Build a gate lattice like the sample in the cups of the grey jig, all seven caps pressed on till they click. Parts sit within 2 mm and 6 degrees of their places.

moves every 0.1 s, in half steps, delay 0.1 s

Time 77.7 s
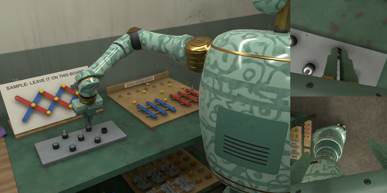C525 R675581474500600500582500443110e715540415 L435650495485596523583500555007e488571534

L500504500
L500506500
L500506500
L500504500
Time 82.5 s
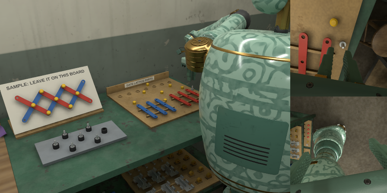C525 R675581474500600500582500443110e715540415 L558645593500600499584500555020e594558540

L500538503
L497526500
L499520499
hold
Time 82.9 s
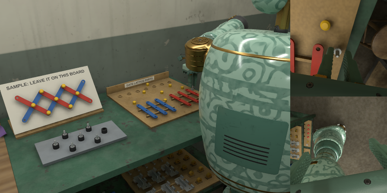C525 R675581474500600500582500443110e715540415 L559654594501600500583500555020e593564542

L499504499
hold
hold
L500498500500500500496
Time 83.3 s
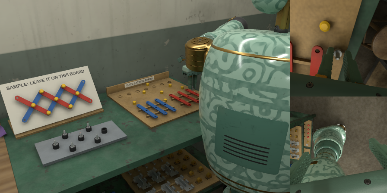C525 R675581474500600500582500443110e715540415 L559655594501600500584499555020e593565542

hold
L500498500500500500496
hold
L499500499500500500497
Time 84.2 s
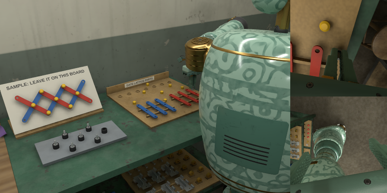C525 R675581474500600500582500443110e715540415 L559655594501600500584500555006e593565542

L499490499
L499476499
L499456499
L493444493
L472442474e499452487
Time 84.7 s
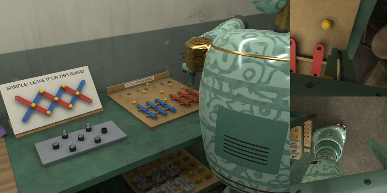C525 R675581475500600500582500443110e715540415 L559651594501600500583499555006e594562541

L450454454
L433470439
L427490429
L425496428
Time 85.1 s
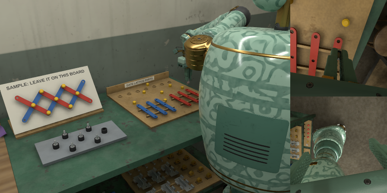C525 R675581474500600500582500443110e715539415 L550641586501600500584499555006e594553539

L424498429
Re499500499 L421498426e474488516
L424500426
L425500428
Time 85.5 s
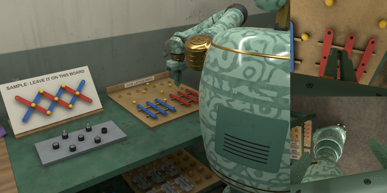C525 R675581474500600500582500443110e715539415 L534641571501600501584499555006e590551541

L427500429
L425500428
L425500428
L425500428
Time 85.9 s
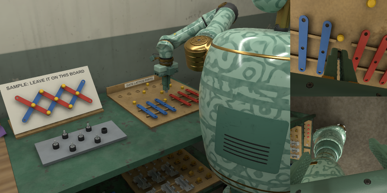C525 R675581474500600500582500443110e715539415 L517641554501600500584499555006e578551548

L425500428
L425500428
L424502426
L427500426
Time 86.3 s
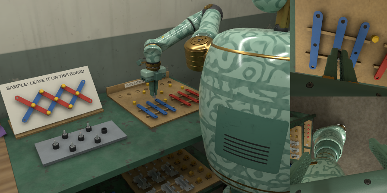C525 R675581474500600500582500443110e715539415 L504641541501600500584499555006e567553553

L427498426
L425498428
L427498429
L425498428
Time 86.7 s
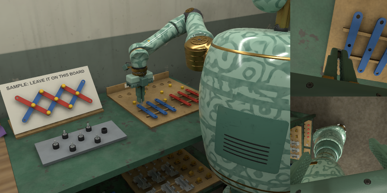C525 R675581474500600500582500443110e715539415 L486641523501600500584499555006e541559557

L425498428
L425500428
L425500428
L424500429
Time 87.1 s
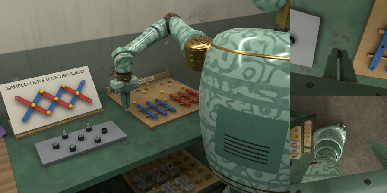C525 R675581474500600500582500443110e715539415 L473641510501600500584499555006e524562555

L425500430
L432506435
L443514444
L463526464
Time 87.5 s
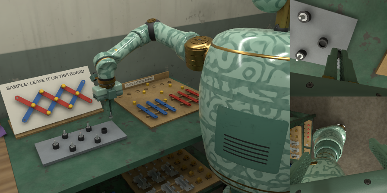C525 R675581474500600500582500443110e715539415 L458641496501600500584499555006e504566547

L483534483
L496530496
L497518500
L499512501
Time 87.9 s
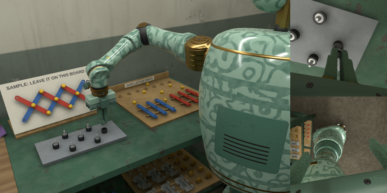C525 R675581474500600500582500443110e715539415 L453647491501600500584499555006e497569543

L500508500
L501506501
hold
hold
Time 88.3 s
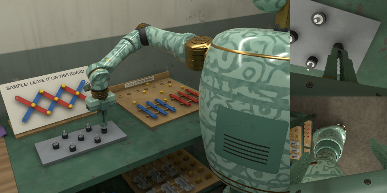C525 R675581474500600500582500443110e715539415 L453649491501600500584499555006e497569542

hold
L499500499
L499502499
L500502497
L500502497
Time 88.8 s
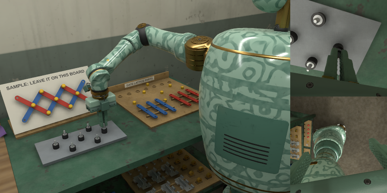C525 R675581474500600500582500443110e715539415 L453650491501600500584500555006e497569542

L499502499
L500502500
hold
hold
hold
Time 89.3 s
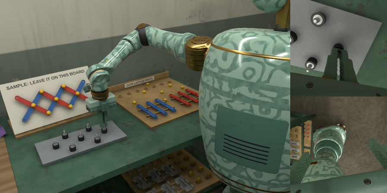C525 R675581474500600500582500443110e715539415 L453650491500600500584500555006e497569542

L500502500
L500504500
L500506500
L499506499
L499506499
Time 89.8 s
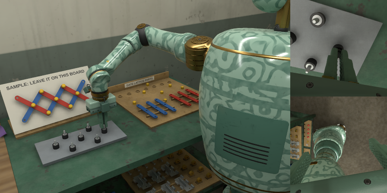C525 R675581474500600500582500443110e715539415 L453652491501600500584500555006e496569542

hold
L500502500
hold
hold
hold
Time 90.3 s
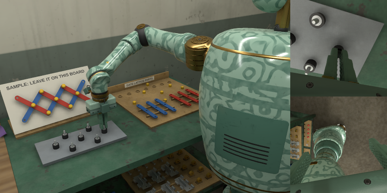C525 R675581474500600500582500443110e715539415 L453652491501600500583500555006e496570542

L501498499500500500519
hold
L500500500
hold
hold
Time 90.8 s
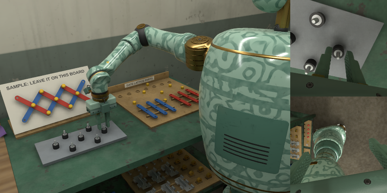C525 R675581474500600500582500443110e715539415 L453652491500600500583500555025e496569542

hold
L499488499500500500506
L501476501
L510462510
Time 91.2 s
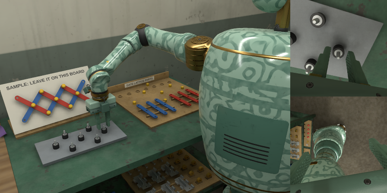C525 R675581474500600500582500443110e715539415 L452651491500600500584500555031e496569542

L522456520
L540464542
L559480562
L570492574
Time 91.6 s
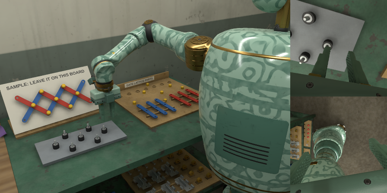C525 R675581474500600500582500443110e715539415 L460643499500600500583500555031e508565549

L575496578
L575498578501500499500
L575500575
L575502575
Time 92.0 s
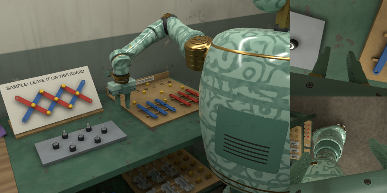C525 R675581474500600500582500443110e715539415 L474643513500600500583500555031e524562555

L573502577
L569504575
L566510569
L547530549
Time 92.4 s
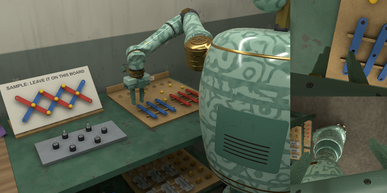C525 R675581474500600500582500443110e715539415 L489643529500600500583500555031e545557557

L525550526
L508550509500498500500
L501538501
L500526500
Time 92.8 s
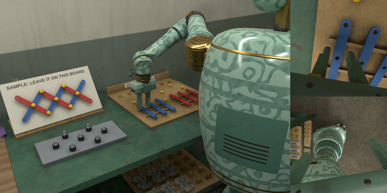C525 R675581475500600500582500443110e715539415 L494652535500600500583500556031e552560558

L501520499
hold
hold
L500500500
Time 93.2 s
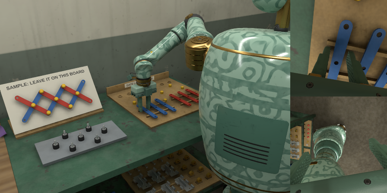C525 R675581474500600500582500443110e715539415 L494656534500600500583500556031e551563558

hold
L500500500501500499495
hold
L499498499500500500495
hold
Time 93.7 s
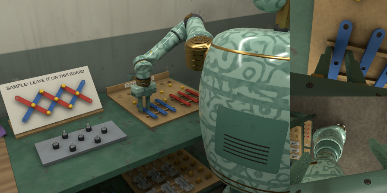C525 R675581474500600500582500443110e715539415 L494656535501600501583499556021e551563558

L500500500500500500495
L500500500
L500500500500500500495
hold
L500500500500500500495
hold
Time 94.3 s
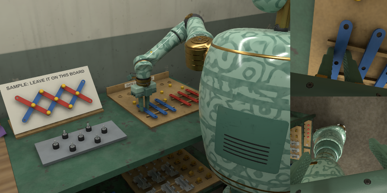C525 R675581474500600500582500443110e715539415 L494656535500600500583500556019e551563558

hold
L500490500
L500476500
L500456497
L495442491
L471442475500504500500
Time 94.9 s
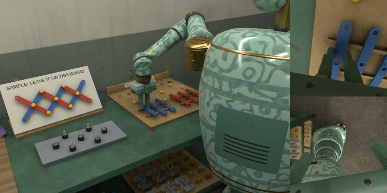C525 R675581475500600500582500443110e715539415 L494651535500600500583500556019e552560557

L443452458500508500500
L423472443500512500500
L417490436500518500500
L414496433500524500500
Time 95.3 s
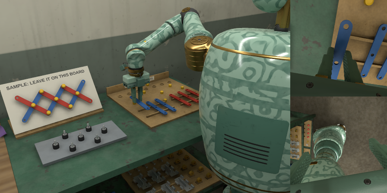C525 R675581474500600500582500443110e715539415 L482641525501600501587499550019e537558557

L417498433499526501500
L418498434499530501500
L417498436499534501500
L417498436501536501500
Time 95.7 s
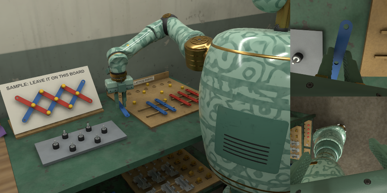C525 R675581474500600500582500443110e715539415 L467641513501600500594499534019e521563555

L418500434501536501500
L418500434500536503500
L419502436499534501500
L418500434499534501500
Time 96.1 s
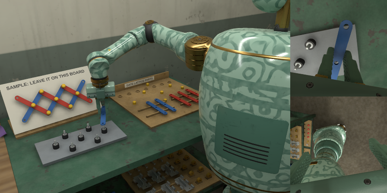C525 R675581474500600500582500443110e715539415 L450641500501600500600499508019e502568546

L414500433500532503500
L414500433501528501500
L415500434501524501500
L415500434500518503500
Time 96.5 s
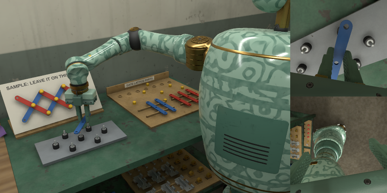C525 R675581474500600500582500443110e715539415 L430642484502600500599498483019e482573528

L418500437500512503500
L429506446
L443516458
L465524478
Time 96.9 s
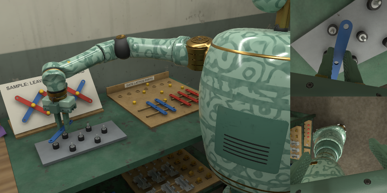C525 R675581474500600500582500443110e715539415 L416642472501600500597499475019e474575514

L486526494
L497522503
L499514501
L500506500
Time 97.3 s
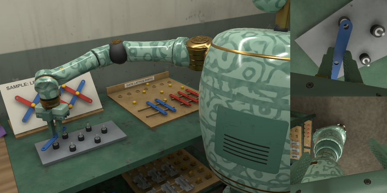C525 R675581474500600500582500443110e715539415 L412647469501600500597500476019e471577507

L500502500500500500500
hold
hold
L500500500
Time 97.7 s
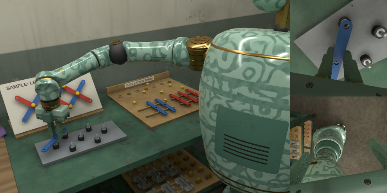C525 R675581474500600500582500443110e715539415 L412648469500600500597500476019e471578507

L500502500
L500504500
L499504499
L499504499
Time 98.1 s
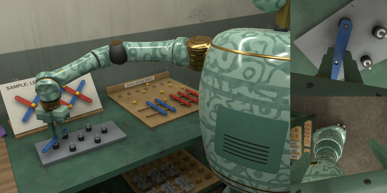C525 R675581474500600500582500443110e715539415 L412649469500600500597500476019e471578507

L501504499
L501504499
L500506500
L500508500
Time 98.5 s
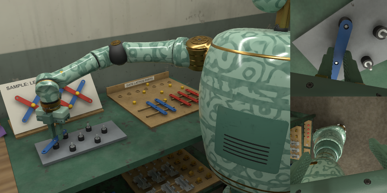C525 R675581474500600500582500443110e715539415 L412650469500600500597500476019e471578507

L500508500
L500506500
L500506500
L500508500
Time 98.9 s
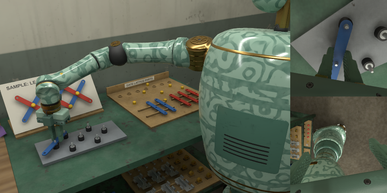C525 R675581474500600500582500443110e715539415 L412652469500600500597500476019e471579506

L500508500
hold
hold
hold
L500500500500500500514
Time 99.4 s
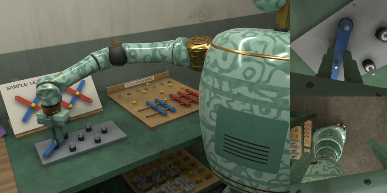C525 R675581474500600500582500443110e715539415 L412653469500600500597500476019e471579506

L500500500500500500513
hold
hold
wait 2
L500490500
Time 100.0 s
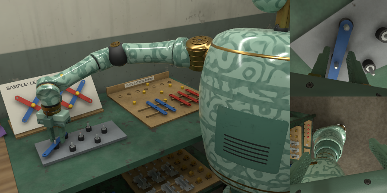C525 R675581474500600500582500443110e715539415 L411653469500600500597500476032e471579506

L500478500
L507462504
L517452512
L540458531500498500500
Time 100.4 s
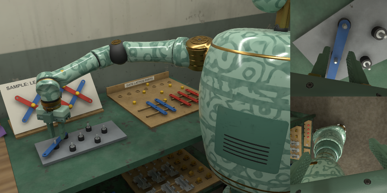C525 R675581474500600500582500443110e715539415 L412648470500600500597500476032e472578508

L563472548500496500500
L575486558499492499500
L581496561500488497500
L581500561500482497500
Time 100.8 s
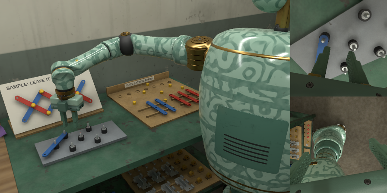C525 R675581475500600500582500443110e715539415 L425643480500600500598500480032e479574523

L583502561500478497500
L585502563500474497500
L586502564501472499500
L585500563501470499500
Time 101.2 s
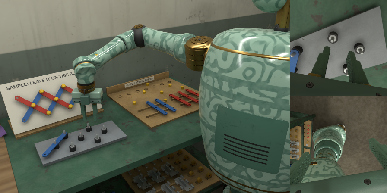C525 R675581474500600500582500443110e715539415 L442643493500600500600500496032e492569538

L582500563500468497500
L582500563500468497500
L582500563500466497500
L582500563499466499500
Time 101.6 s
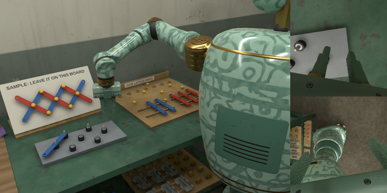C525 R675581474500600500582500443110e715539415 L459643506500600500598500519032e509565550

L582500563500468500500e597480529
L582500563501470499500
L582500563500472497500
L581502561500476497500
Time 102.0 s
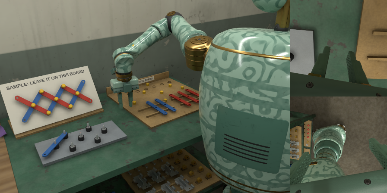C525 R675581474500600500582500443110e715539415 L476643519500600500591500541032e529560556

L582500563501480499500
L581500561500482500500
L581500561500486500500
L577506557
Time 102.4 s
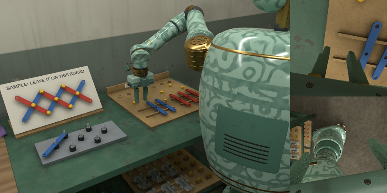C525 R675581474500600500582500443110e715539415 L493643532500600500584500554032e550554556

L570516553501498499500
L546536536
L522550517
L506548506
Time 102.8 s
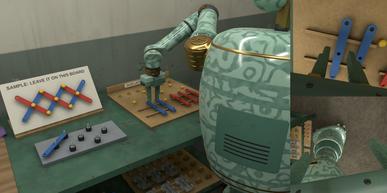C525 R676581474500600500582500443110e715539415 L505648542500600500583500556032e565553554

L500534503
L500524500
L501518499
L499510499
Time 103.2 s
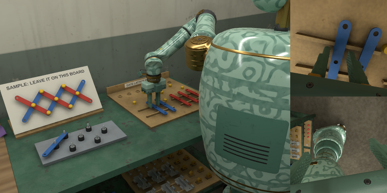C525 R675581474500600500582500443110e715539415 L506656542500600500583500556032e563558555

hold
hold
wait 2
L500500500500500500495
hold
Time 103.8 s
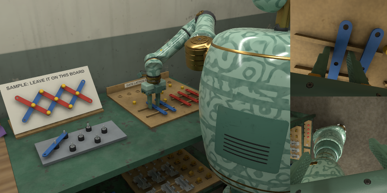C525 R675581474500600500582500443110e715539415 L505656542500600501583500555032e563559556

L501498499500500500495
hold
L499500499500500500495
hold
